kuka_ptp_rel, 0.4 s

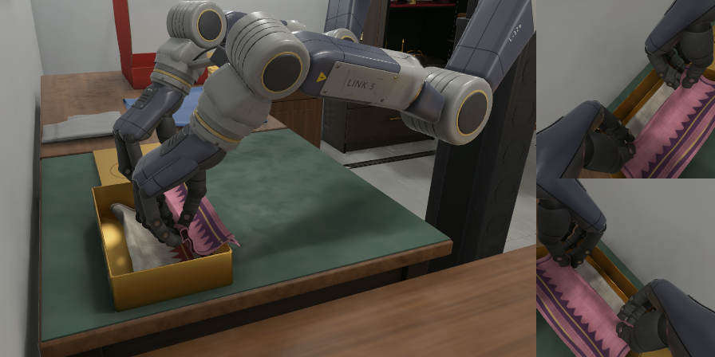R joints -33 49 25 56 -15 -67 2, 636 24 66, -7 7 -100, 98 21 -5, 0, tips 16 42 123, 21 55 126, 4 53 125, -12 49 122, -27 50 109. L joints 3 46 1 58 19 -75 -26, 651 162 66, -8 -6 -99, -91 41 5, 0, tips 16 -42 123, 21 -55 127, 4 -52 125, -12 -47 121, -27 -49 109. Torso joints 571. Base. Camera 804 659 359, -45 -80 -41, -88 48 1

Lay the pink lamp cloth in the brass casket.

R: PTP_REL {A1 0.43, A2 0.21, A3 -0.12, A4 -1.79, A5 0.00, A6 2.07, A7 0.10}
L: PTP_REL {A1 -0.22, A2 0.43, A3 -0.01, A4 -1.89, A5 -0.09, A6 1.72, A7 -0.12}
L: GRIP(0.2)
